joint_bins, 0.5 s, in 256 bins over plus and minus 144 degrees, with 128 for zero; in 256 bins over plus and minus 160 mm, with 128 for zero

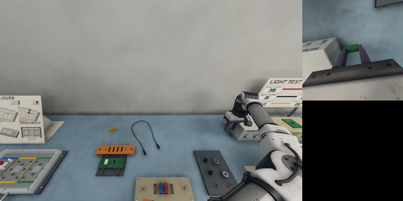R joints 73 94 -91 56 -87 91 -22, 712 -475 89, 0 -1 -100, -9 100 -1, 35. Torso joints 679. Base. Camera 258 2 608, 82 2 -57, 2 -100 0

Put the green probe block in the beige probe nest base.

133 128 129 139 128 128 125 58 128 128 128 128
